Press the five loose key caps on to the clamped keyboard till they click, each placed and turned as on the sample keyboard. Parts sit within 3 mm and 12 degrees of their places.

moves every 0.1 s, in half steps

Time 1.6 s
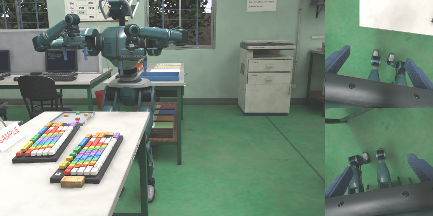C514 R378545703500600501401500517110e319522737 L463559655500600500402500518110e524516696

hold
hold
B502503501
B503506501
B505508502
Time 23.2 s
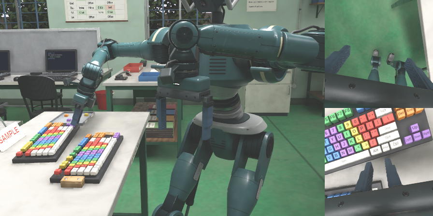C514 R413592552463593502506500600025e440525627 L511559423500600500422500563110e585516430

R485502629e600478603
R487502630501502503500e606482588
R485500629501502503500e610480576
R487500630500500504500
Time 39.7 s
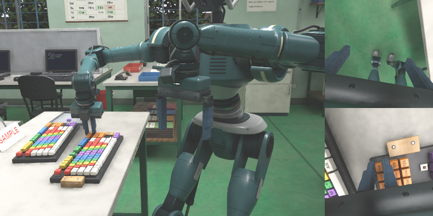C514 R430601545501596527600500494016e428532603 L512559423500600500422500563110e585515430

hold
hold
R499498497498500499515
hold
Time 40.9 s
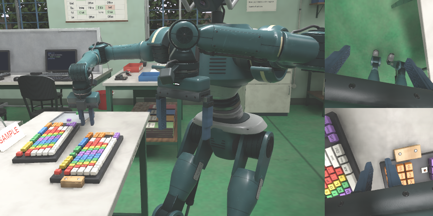C514 R425593552502597526600500494025e431528612 L511559423500600500422500563110e585515430

R436500606
R433500613
R431500617
R429500618
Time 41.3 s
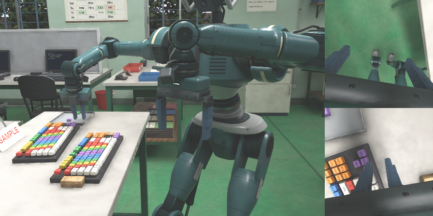C514 R411592576502597526600499494025e441523628 L511559423500600500422500563110e585515430

R430500616e542486548
R433500613e535494537
R438508605
R447520587
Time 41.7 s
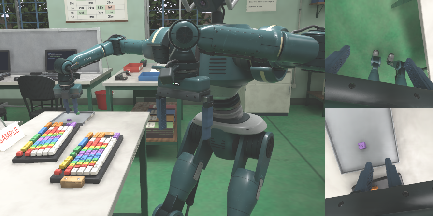C514 R397593600502597525600499494025e448521636 L511559423500600500422500563110e585515430

R463528563
R477530536
R489522517
hold
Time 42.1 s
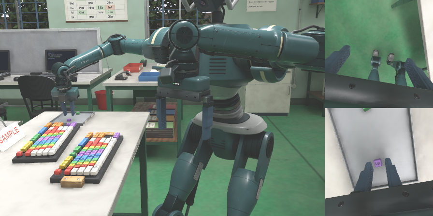C514 R391599609502597526600499494025e448521636 L511559423500600500422500563110e585515430

R500502500
hold
hold
R497512501
R495522502
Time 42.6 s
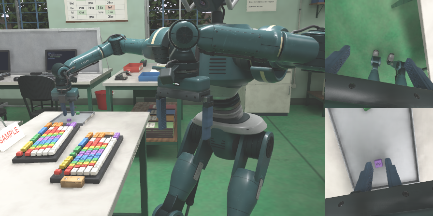C514 R391600609502597526600500494025e448521636 L511559423500600500422500563110e585515430

R495526502500502500500
R498524499
R501516498
R500508500500500500486
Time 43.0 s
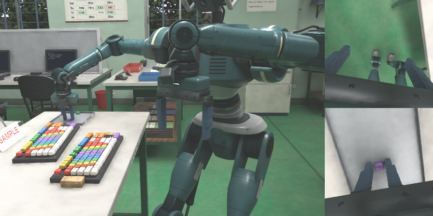C514 R391604610502597526600500493025e446521634 L511559423500600500422500563110e585515430

hold
R500500500
hold
hold
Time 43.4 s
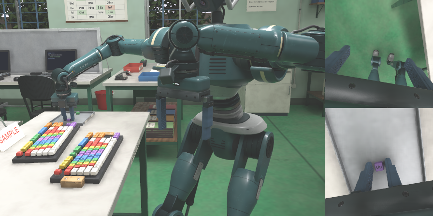C514 R391605610502597526600500493021e446521634 L511559423500600500422500563110e585515430

hold
hold
hold
R500498500
R500486500
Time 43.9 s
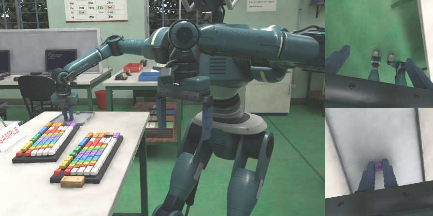C514 R391604610502597526600500493016e446521634 L511559423500600500422500563110e585515430

R501470498
R507454494500496500500
R512446485500490500500
R528456466500478500500
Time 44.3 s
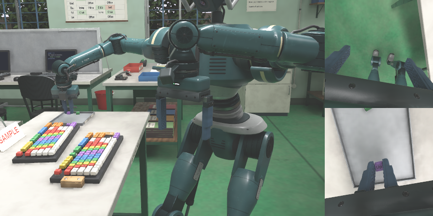C514 R393595607500597526600500498016e449520636 L511559423500600500422500563110e585515430

R547474443500464500500e516500515
R567490421502450501500
R580498404502440501500
R585502396500434500500
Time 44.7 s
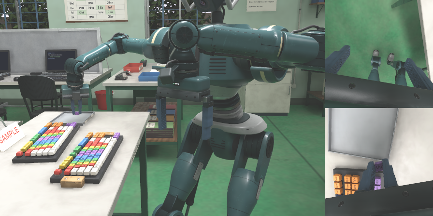C514 R407592590490596525593501536016e451519638 L511559423500600500422500563110e585515430

R585502396499436497500
R587500396501436498500
R588500394500434500500
R588502394500434500500
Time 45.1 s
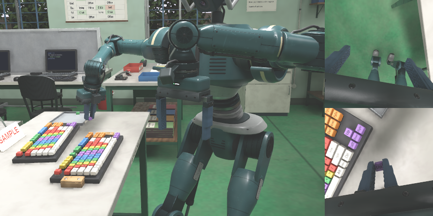C514 R426592568480596517566500576016e445521632 L511559423500600500422500563110e585515430

R588502394501434498500
R585502396501436498500
R584502399498436499500e445534404
R573506415498444499500
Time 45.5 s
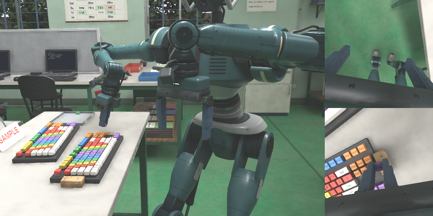C514 R443593546474596506524500597016e432529615 L511559423500600500422500563110e585515430

R559510430500456500500
R539516455501472498500
R520516476500486500500
R508510490498494499500
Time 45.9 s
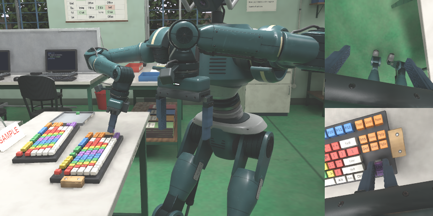C514 R451596538474596502506500600016e427534601 L511559423500600500422500563110e585515430

hold
hold
R496506499
R494514498
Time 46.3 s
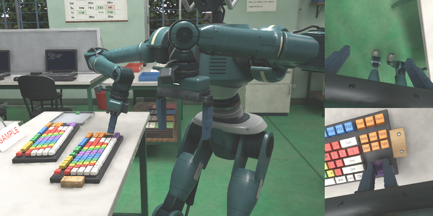C514 R450597537474597501506500600016e427534601 L511559423500600500422500563110e585515430

R496518499
R498518499
R500516500
R500514500
